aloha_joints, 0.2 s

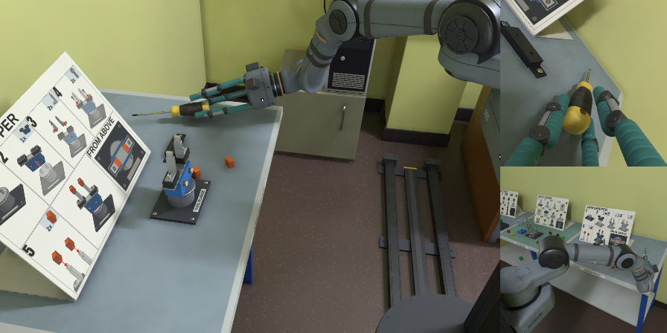R joints 22 23 100 57 91 77 -90, 767 -262 45, 93 26 -25, 24 6 97, 38. Torso joints 824. Base. Camera 436 707 733, 15 -73 -67, -98 -19 -1
[0.381, 0.396, 1.742, 1.002, 1.588, 1.349, -1.572, 0.30, 0.824, 0.000, 0.000, 0.000]

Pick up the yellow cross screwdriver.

[0.377, 0.403, 1.719, 1.023, 1.578, 1.356, -1.572, 0.24, 0.824, 0.000, 0.000, 0.000]
